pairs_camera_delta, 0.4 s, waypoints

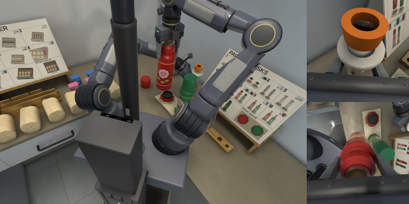R 61 -215 731, -4 68 73, 86 -35 37, 78. L 269 -147 1065, 76 54 36, -19 71 -67, 55. Base. Camera 819, 4 -68 -73

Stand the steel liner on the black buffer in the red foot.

R: position x=+0 y=+0 z=+0 grip=-12 | L: position x=-40 y=-35 z=-53 rotation rx=-0.3 ry=+2.9 rz=+2.9 grip=-11
